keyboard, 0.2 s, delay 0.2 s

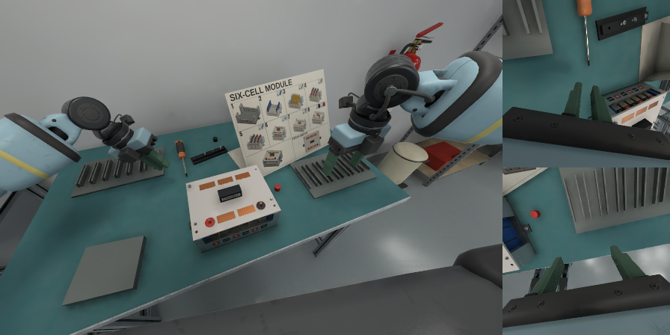R 236 318 303, 0 100 0, 94 0 35, 80. L -281 380 365, 41 90 12, 91 -42 3, 17. Base. Head -9 47. Camera 478, 0 73 68, 100 0 0

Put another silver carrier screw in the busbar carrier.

L> a12 f4 w10 i3 e9 j8
